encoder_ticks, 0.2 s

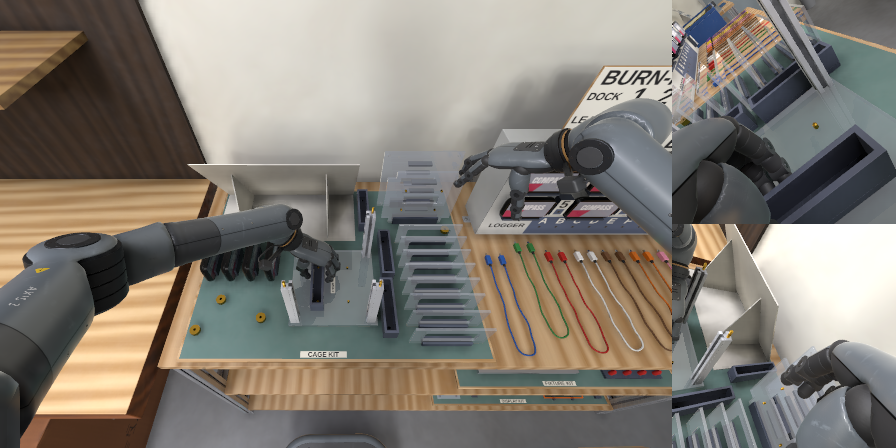R joints 9 68 -5 121 76 -67 -6, 532 -297 345, 1 0 -100, 78 63 1, 96, tips 17 -13 122, 29 106 123, 6 107 125, -18 107 121. L joints 54 33 -80 69 108 -43 -67, 531 41 46, -4 -1 -100, 6 100 -1, 37, tips 17 -18 124, 26 -72 125, 6 -72 125, -15 -72 121. Torso joints 887. Base. Head -1 52. Camera 126 -1 775, 62 -1 -78, -1 -100 0
2154,2818,1990,3420,2915,1285,1985,96,17,-13,122,29,106,123,6,107,125,-18,107,121,2658,2419,1142,2830,3281,1558,1280,37,17,-18,124,26,-72,125,6,-72,125,-15,-72,121,887,0,0,2048,2041,2635

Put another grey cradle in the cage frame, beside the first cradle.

2154,2819,1990,3420,2915,1285,1985,96,17,-13,122,29,106,124,6,107,125,-18,107,121,2658,2419,1142,2830,3281,1558,1281,51,17,-13,124,27,-80,125,6,-80,125,-16,-80,121,887,0,0,2048,2041,2635
